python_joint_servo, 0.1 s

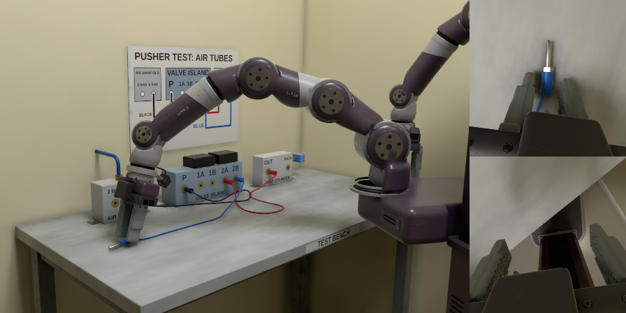R joints -40 10 9 126 0 34 40, 286 1 94, 0 0 -100, 0 -100 0, 94. L joints 77 53 8 65 -19 43 60, 139 755 23, -17 25 -95, 82 57 0, 31. Torso joints 653. Base. Camera -932 766 393, 96 -23 -18, -23 -97 1
right.servo_j([-0.694, 0.172, 0.164, 2.205, 0.001, 0.600, 0.694])
right.gripper.move(0.094)
left.servo_j([1.346, 0.928, 0.132, 1.138, -0.326, 0.759, 1.050])
left.gripper.move(0.031)
torso.move(0.653)
base.move(0.000, 0.000, 0.000)

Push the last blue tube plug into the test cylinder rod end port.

left.servo_j([1.349, 0.943, 0.136, 1.130, -0.330, 0.747, 1.052])
